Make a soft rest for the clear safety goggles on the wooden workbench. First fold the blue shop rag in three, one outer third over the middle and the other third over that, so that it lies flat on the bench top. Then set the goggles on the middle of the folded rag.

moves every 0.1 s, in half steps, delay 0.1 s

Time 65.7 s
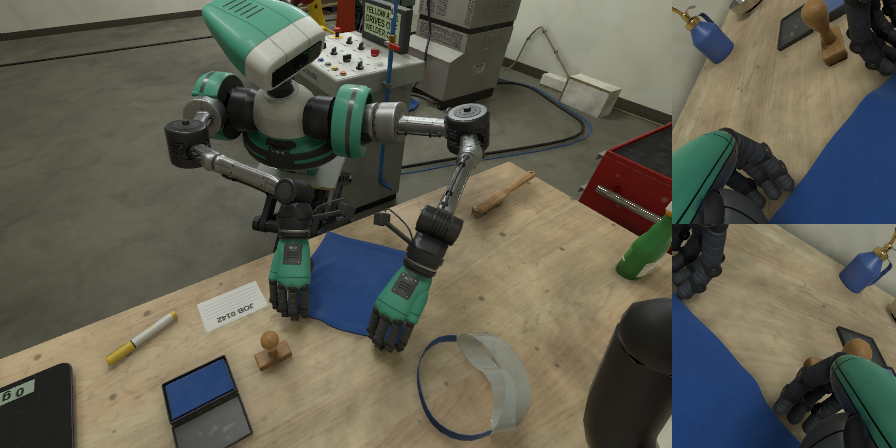C542 R481652361500600494496494400032t515525624i521572625m504572625r488571622l472573609e413607439 L522652345496600496562506579033t514476624i521428625m504428625r488429622l473427609e574600441

R501506509t501508499i500496499m500499500r500496500l500496500 L507504507t500494501i500505500m500510500r500505500l500505500
R501506509t501514497i500493498m500497499r500496500l500496500 L505504508t500493501i500505500m500505500r500505500l500505500
R499504510t502513497 L507504507t500498501m500505500r500505500l500505500
R499502510i500494499m500496499 L507504507t501496500i500506500m500505500r500505500l500505500
R498500508t501505498i500496499m500497499r500497500l500497500 L506504506t501496500i500506500m500505500r500505500l500505500
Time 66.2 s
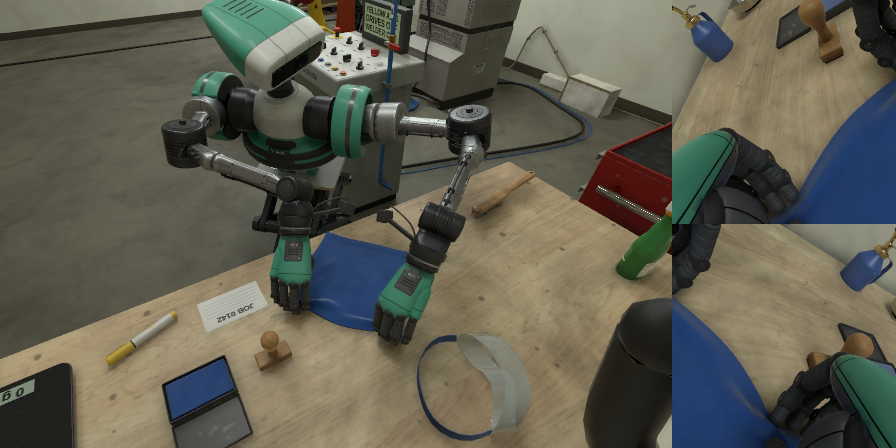C542 R482653364500600494496494400009t516539621i521562624m504565624r488563622l472565610e412606439 L523652347496600496562506579012t514466624i521439626m504441625r488438622l472436609e576602443

Rt500504499i500496499 Li500506500m500505500r500505500l500505500
R502494503m500497499 L502496503t500497501i500506500m500505500r500505500l500505500
R505480504m500498500r500499500l500499500 L501484506t500496500i500507499m500506499r500505500l500505500
R509464511t500504499i499496499m500498500r500498500l500498500 L504470514t500495500i500508499m500506499r500505500l501505500
R512450523i499495499m500498500 L506454525t500492499i500508498m500506499r500505500l501505500
